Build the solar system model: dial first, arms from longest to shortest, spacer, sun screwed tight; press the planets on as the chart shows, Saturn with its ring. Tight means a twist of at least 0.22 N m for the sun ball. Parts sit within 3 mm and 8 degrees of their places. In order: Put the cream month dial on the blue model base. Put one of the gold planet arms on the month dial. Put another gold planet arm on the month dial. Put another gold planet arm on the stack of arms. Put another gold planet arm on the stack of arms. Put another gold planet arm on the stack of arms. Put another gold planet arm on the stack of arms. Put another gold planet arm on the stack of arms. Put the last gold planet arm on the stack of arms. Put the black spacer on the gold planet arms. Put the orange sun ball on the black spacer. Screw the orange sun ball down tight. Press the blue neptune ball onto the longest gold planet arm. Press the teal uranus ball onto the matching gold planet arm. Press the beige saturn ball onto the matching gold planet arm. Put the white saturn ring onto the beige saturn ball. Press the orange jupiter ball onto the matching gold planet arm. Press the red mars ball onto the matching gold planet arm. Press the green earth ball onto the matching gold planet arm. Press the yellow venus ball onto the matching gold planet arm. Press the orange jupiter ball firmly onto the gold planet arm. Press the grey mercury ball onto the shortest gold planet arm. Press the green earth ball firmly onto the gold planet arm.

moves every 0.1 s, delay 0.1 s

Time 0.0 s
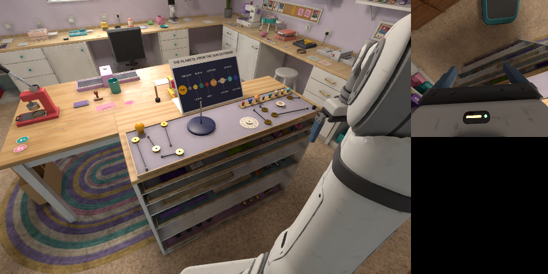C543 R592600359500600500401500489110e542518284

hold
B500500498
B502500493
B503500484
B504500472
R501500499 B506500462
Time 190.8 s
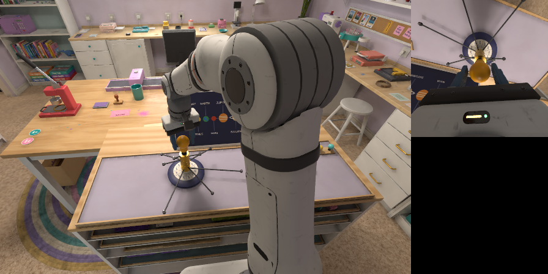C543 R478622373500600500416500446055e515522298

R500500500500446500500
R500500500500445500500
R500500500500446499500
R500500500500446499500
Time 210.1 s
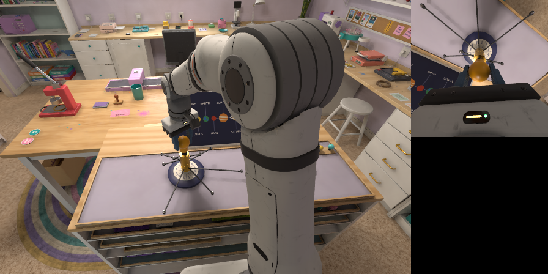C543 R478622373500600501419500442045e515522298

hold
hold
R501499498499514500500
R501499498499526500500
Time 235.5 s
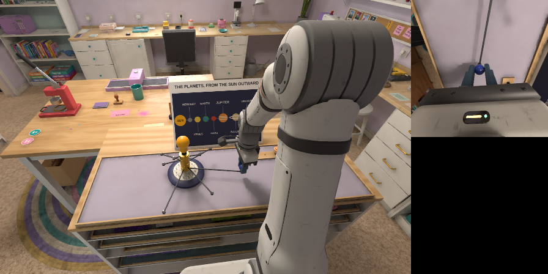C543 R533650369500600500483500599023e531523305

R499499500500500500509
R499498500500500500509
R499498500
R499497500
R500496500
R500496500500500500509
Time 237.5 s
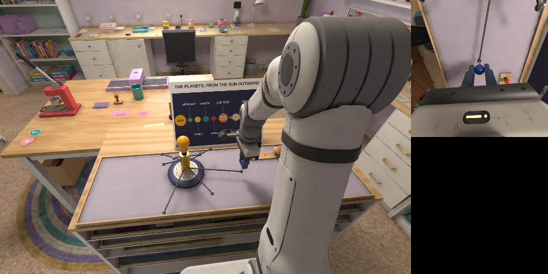C543 R533643369500600500483500599022e531521301

R500501500
R500502499
R500503499
R499504499
R499504499
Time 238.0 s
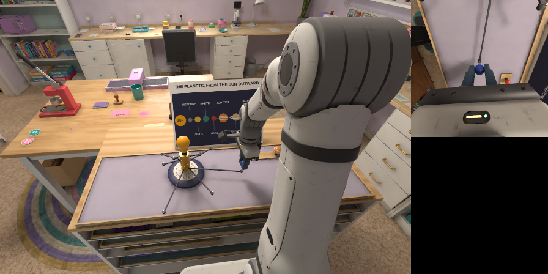C543 R533644369500600500483500599022e531521301

R499504499
R500503500
R500502500
R500501500
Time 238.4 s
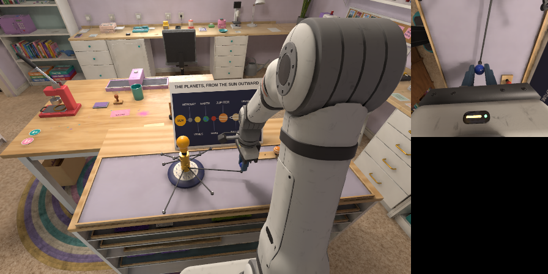C543 R533646369500600500483500599022e531522302

R500501500
hold
hold
hold
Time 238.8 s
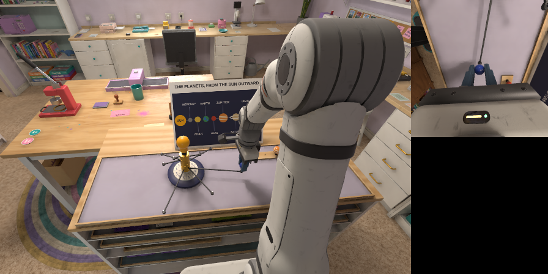C543 R533647369500600500483500599022e531522303

R500501501
R500502501
R500503501
R500504500
R500503500
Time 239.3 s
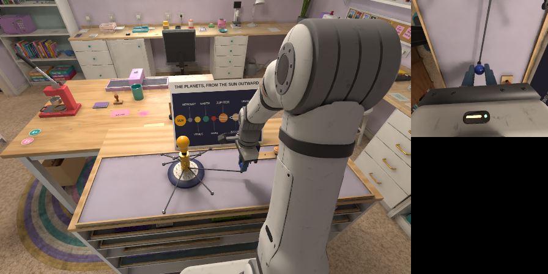C543 R533647369500600500483500599022e531522304

R500503500
hold
hold
hold
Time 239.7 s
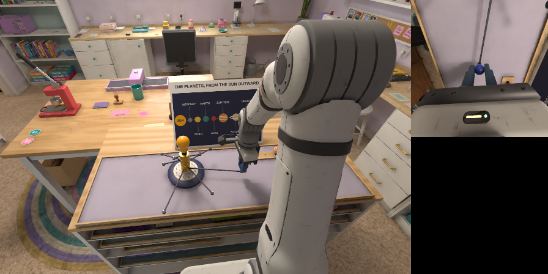C543 R533649369500600500483500599022e531523305

R499501500
R499502500
hold
hold
hold
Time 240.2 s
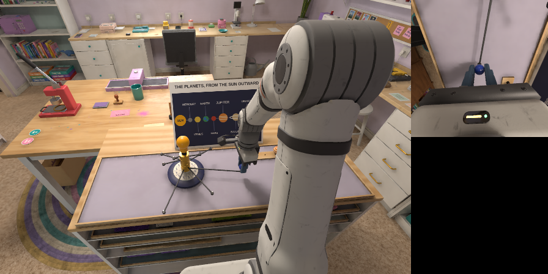C543 R533649369501600500483500599022e531523305

R500502500
hold
hold
hold
R500502500
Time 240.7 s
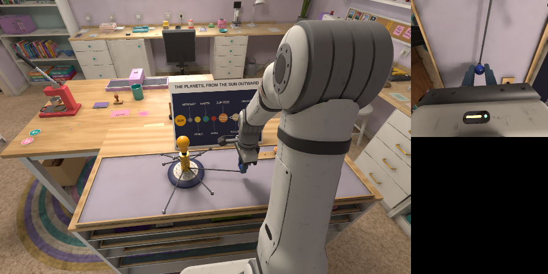C543 R533650369500600500483500599022e531523305

hold
R500503501
R500504501
hold
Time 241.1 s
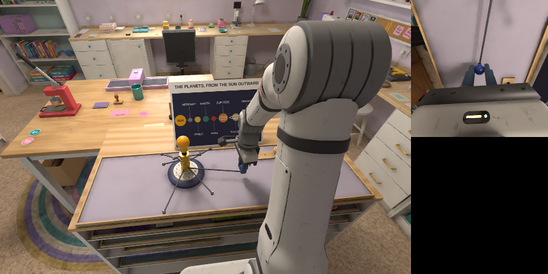C543 R533650369500600500483500599022e531523306

hold
R500502500
R500501500
R500500500
R500499500
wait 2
R500499500
R500498500
hold
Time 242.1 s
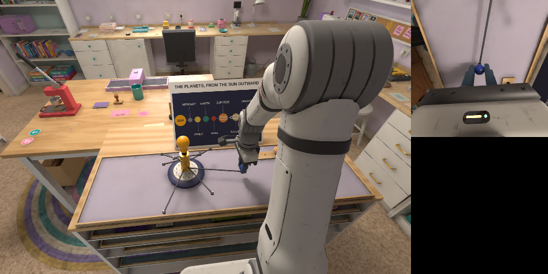C543 R533650369500600500483500599022e531523305

hold
R500499500500500500514
hold
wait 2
R500499500
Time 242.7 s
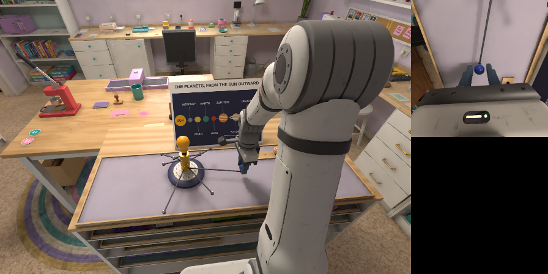C543 R533650369500600500483500599036e531523305

hold
R500500500
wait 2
R500494500
R500488500
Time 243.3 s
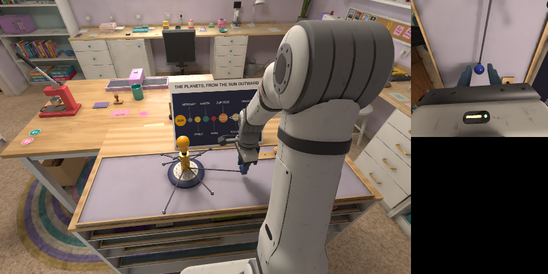C543 R533649369500600500483500599036e531523305

R499483500
R499480500
R509478504
R522479508
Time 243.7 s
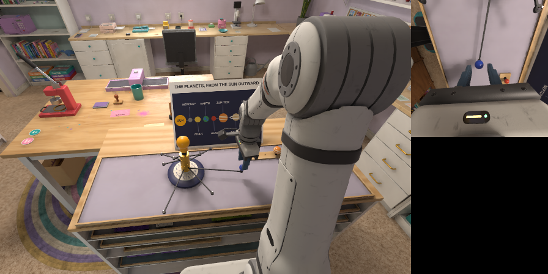C543 R533641369500600500483500599036e531521300

R536488513
R545497516
R548502517
R548502516
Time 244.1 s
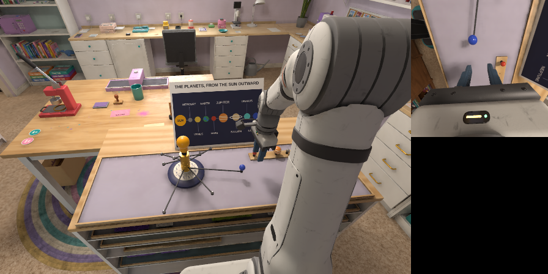C543 R550637375500600500483500599036e536522301

R547502516
R547502516
R547501515
R548499514
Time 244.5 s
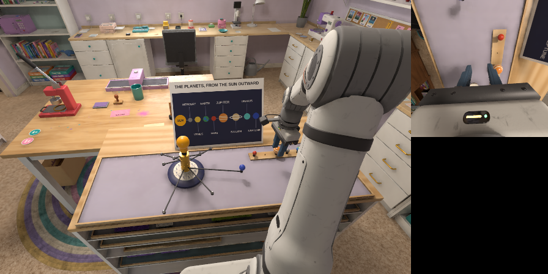C543 R570638382500600500483500599036e544526309

R549498514
R549499515
R548502514
R547504513
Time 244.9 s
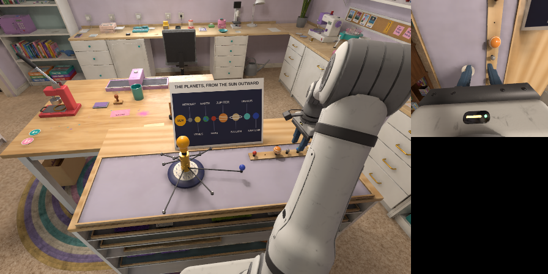C543 R592637388500600500483500599036e554531316

R547505514
R547505515
R546503515
R546501515
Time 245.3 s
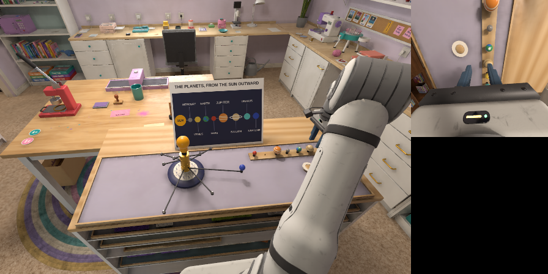C543 R612640395500600500483500599036e565540323

R545501515
R543503515
R537508513
R530514510
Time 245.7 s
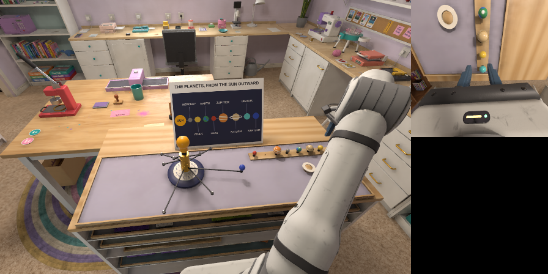C543 R632640401500600500484500599036e577552329

R518517506
R508517502
R502512500
R500508500
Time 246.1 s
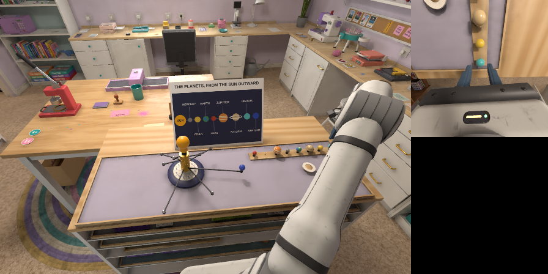C543 R638648403500600500483500599036e583561333

R500504500
hold
hold
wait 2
R499502500500500500497
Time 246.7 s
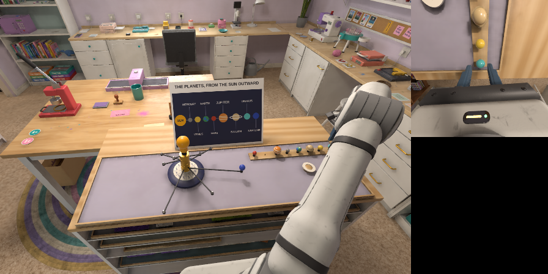C543 R638649403500600500483500599036e583562334

R499504500
R500508501500500500507
R501510501
R501510501
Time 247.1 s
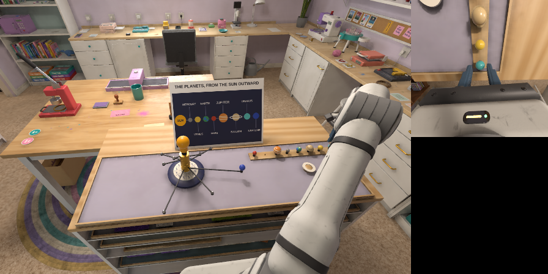C543 R638652403500600500483500599033e583563334

R501509500
R500508500
R500506500
R500504500
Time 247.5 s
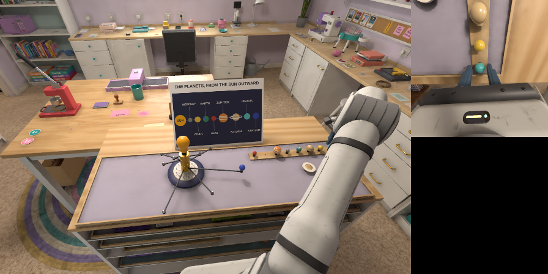C543 R638656403500600500483500599033e584564335

R500503500
hold
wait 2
R500499500500500500494
hold
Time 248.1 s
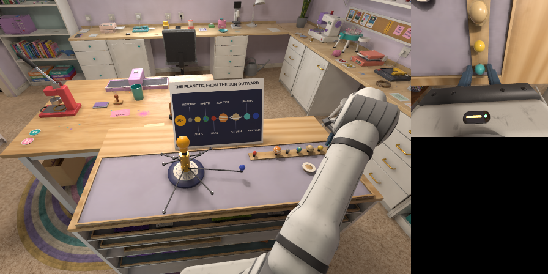C543 R639657404500600500483500599033e584565335

hold
R500500500500500500494
hold
R500500500500500500494
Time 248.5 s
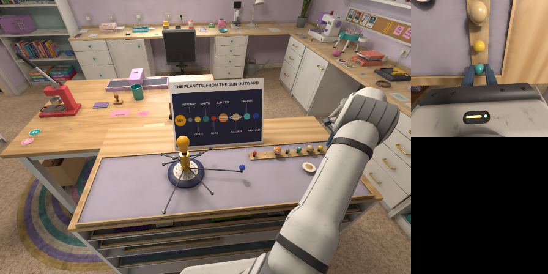C543 R639657404500600500483500599023e584565335

hold
R500500500500500500494
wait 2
R500498500
R499495500
R500492500
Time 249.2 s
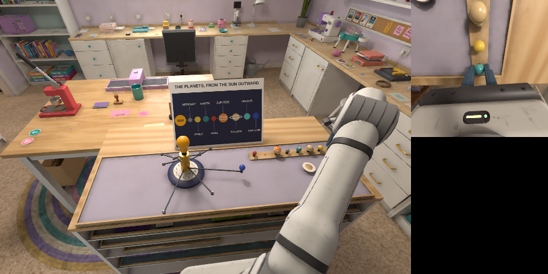C543 R639656404500600500483500599023e584565335

R500489500
R500482500
R500475499
R500472499
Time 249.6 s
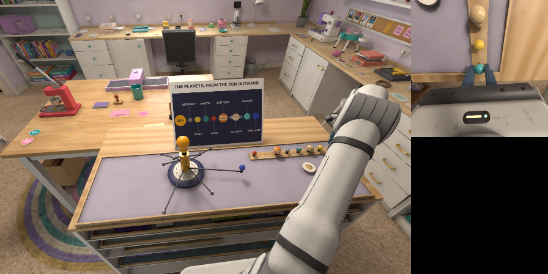C543 R638651404500600500483500599023e583563334

R500472500
R498471499
R492471497
R481477491
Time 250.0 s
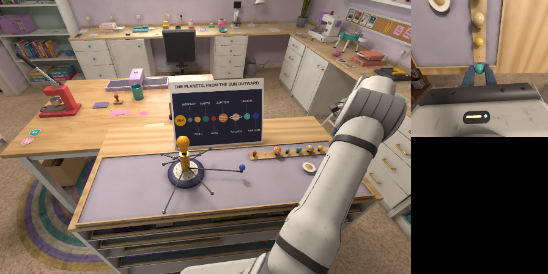C543 R638639403500600500483500599023e582559332

R469487485
R462494482
R459498482
R460500482
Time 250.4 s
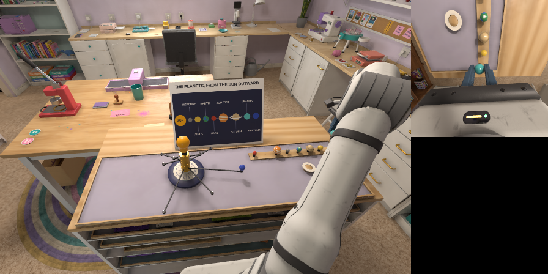C543 R626632398501600500483500599023e573546326

R460500482
R460501482
R459501482
R459502481
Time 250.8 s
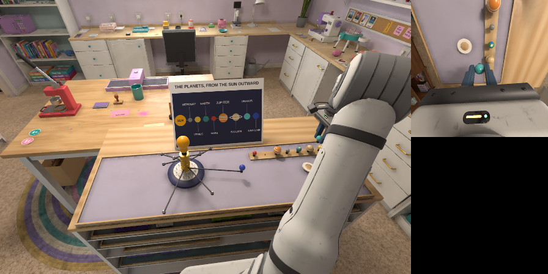C543 R608633390501600500483500599023e563536318

R458503481
R458502481
R459500480
R459499482
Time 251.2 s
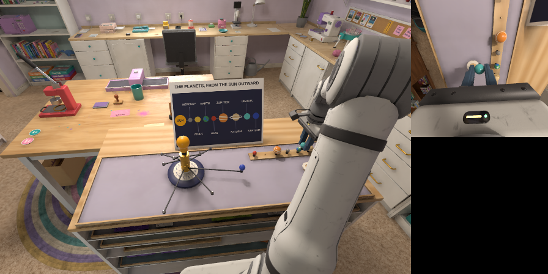C543 R590634382501600500483500599023e553528310

R459498484
R460498484
R460499483
R460499482
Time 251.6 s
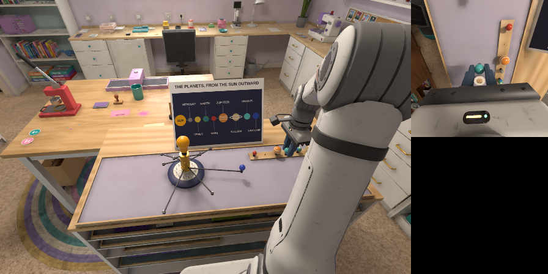C543 R572633375501600500483500599023e544523302

R460500482
R460500482
R460501481
R460501481
